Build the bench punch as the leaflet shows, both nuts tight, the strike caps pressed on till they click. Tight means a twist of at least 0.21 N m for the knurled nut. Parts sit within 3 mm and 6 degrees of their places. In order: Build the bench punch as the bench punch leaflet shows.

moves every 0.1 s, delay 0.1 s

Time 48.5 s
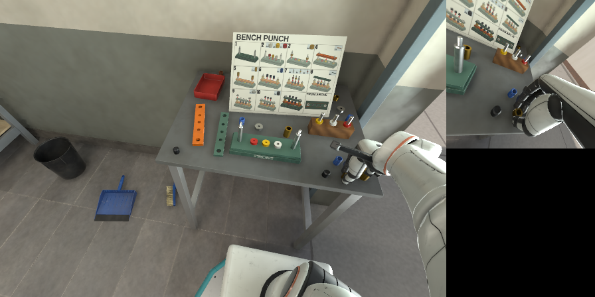C549 R601642348499600499553501585017t521548677i534586678m509586678r486557588l471557579e531533244

R500488500r500501496l500501497
R499476500
R497463501500498500500r499501496l500501497
R493455504500496500500
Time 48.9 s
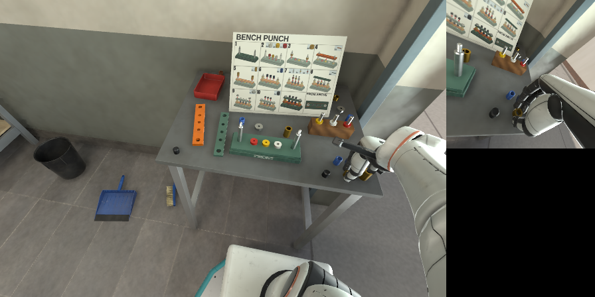C549 R600637348499600499553501584017t521548677i534585678m509586678r486558583l470558575e529534242

R486453507500491500500
R481456509500486500500r500502498l500501499
R476457512500484500500
R473462515499484501500
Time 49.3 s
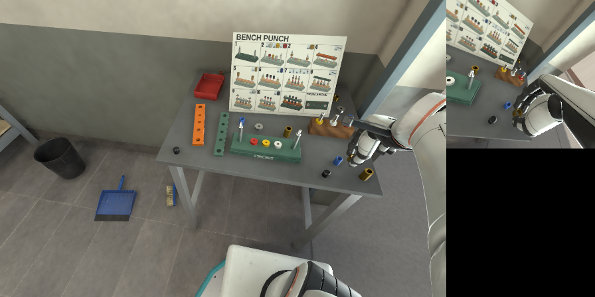C549 R595618351501600500542500591017t521548677i534585678m509586678r486559580l469559573e525537235

R469475521499483501500
R464488526500483502500
R460496529500483502500
R460499530500483501500
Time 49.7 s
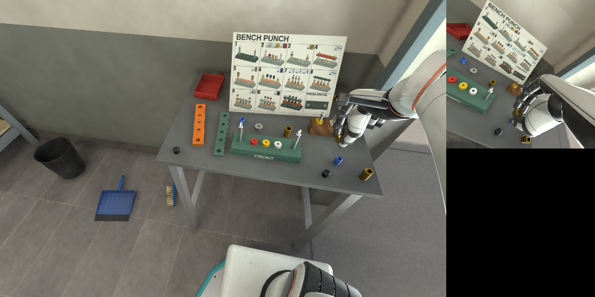C549 R582606359501600499519501598016t521548677i534585678m509586678r486560580l469560573e530536235

R461501530500483501500
R463504528501484502500
R475513519501489502500
R486521510501495502500
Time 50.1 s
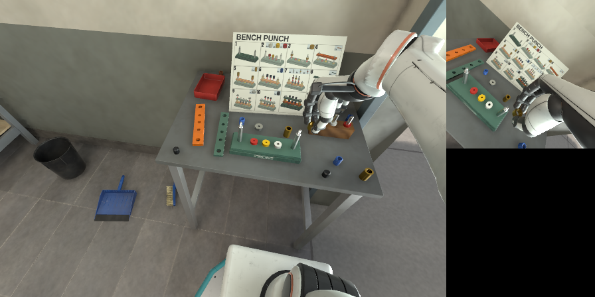C549 R565607372502600498494502600016t521548676i534585678m509586678r486560580l469560573e537533241

R494520504
R498515501
R500508499
hold
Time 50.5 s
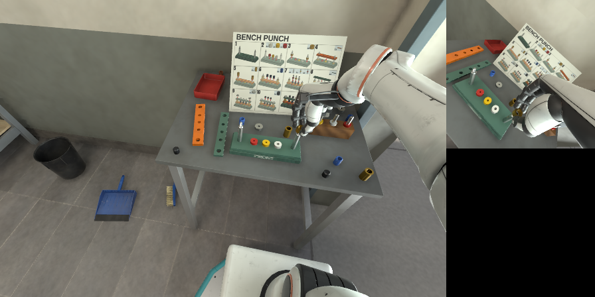C549 R561615375501600499490502599016t521548676i534585678m509586678r486560580l469560573e539532244

hold
hold
hold
R501500500502499502500
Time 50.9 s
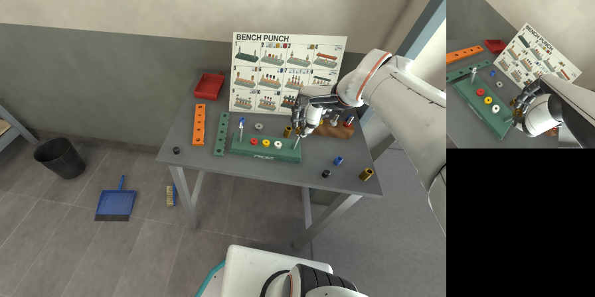C549 R561615374500600499490501599016t521548676i534585678m509586678r486560580l469560573e539532244

R501501499504499503500
R502502499
R501502499
R501503499
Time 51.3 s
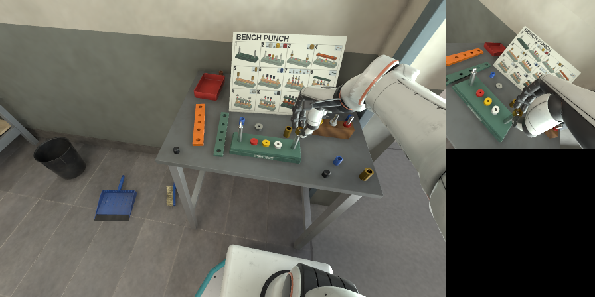C549 R561616375498600503489497599016t521548676i534585678m509586678r486560580l469560573e538533244

R500503499
R500503500
R500503500
hold
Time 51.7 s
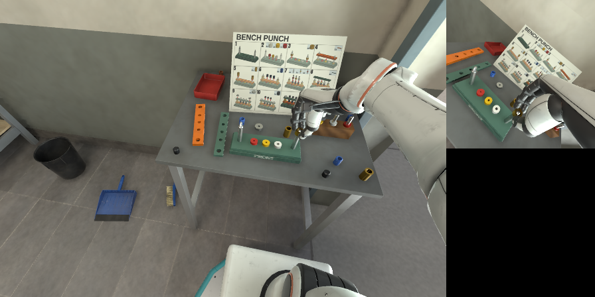C549 R561617374498600502489497599016t521548676i534585678m509586678r486560580l469560573e538532244

hold
hold
R500504500
R500508500
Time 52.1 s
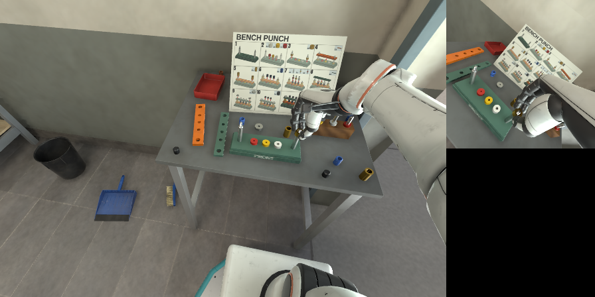C549 R561618374498600502489497599016t521548676i534585678m509586678r486560580l469560573e538532244

R500513499
R501516499
R501518500
R501517500i498493498m500494498r499502499
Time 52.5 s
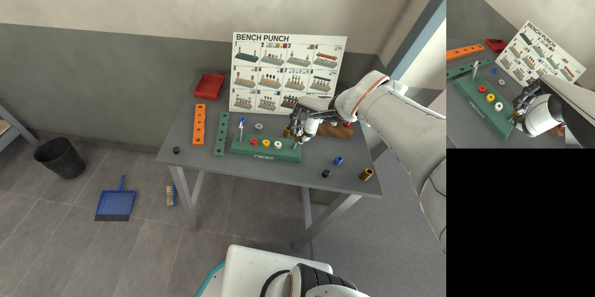C549 R561624374498600502489498599016t521548676i534585678m509586678r486560580l469560573e539532245

R500516500
R500516500
R501514500
R501512500
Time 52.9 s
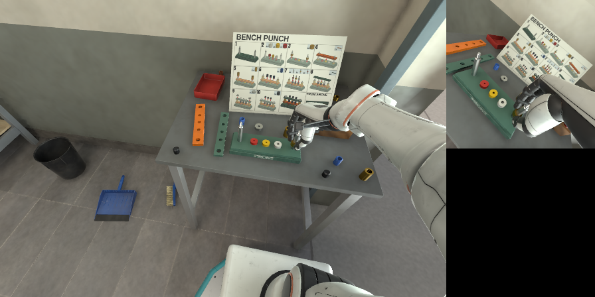C549 R561632374498600502489498599016t521548676i534585678m509586678r485561579l469560572e540532248

R500508499
R500505499
hold
R500500500
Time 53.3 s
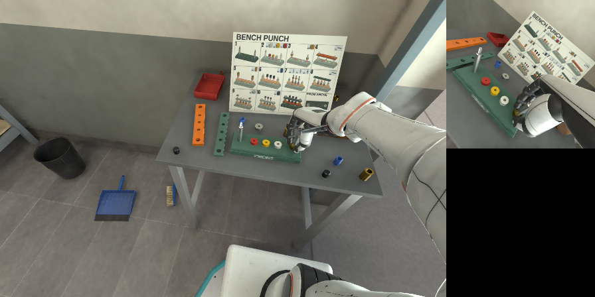C549 R561635374498600502489497599016t521548677i534585678m509585678r485561579l469560572e540531250

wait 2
Rt501506498i499497499m500497499
R501499500t501500500i500499500m500499500
Rt500499500i500501500m500501500
Rt500499500i500502500m500502500
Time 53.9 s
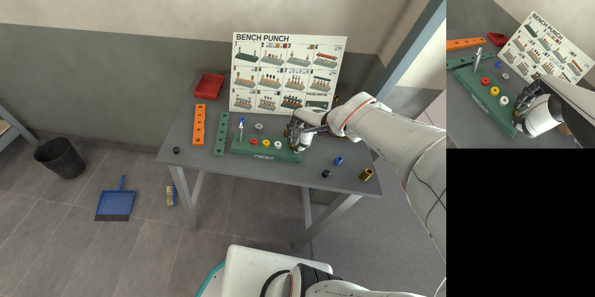C549 R561635374498600502489497599018t521546677i534585678m509586678r485561579l469560572e540531250

R500499500t500499500i500503500m500503500
Rt500498500i500503500m500503500
Rt500496500i500504500m500504500r500498505l501497503
Rl500498504
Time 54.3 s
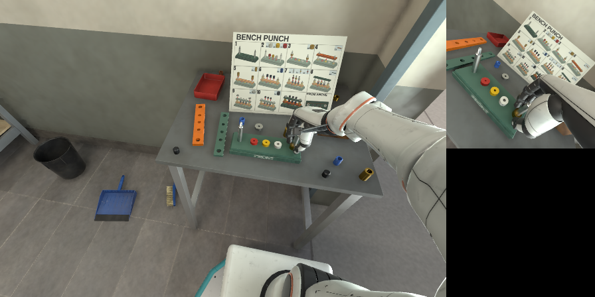C549 R561635374498600502489497599024t521544677i534589678m509589678r485561579l469560572e540531250

Rr500497510l501497508
Rr500499506l500499505
R500498499r500500505
R500490499500501500500r500500503l501500502
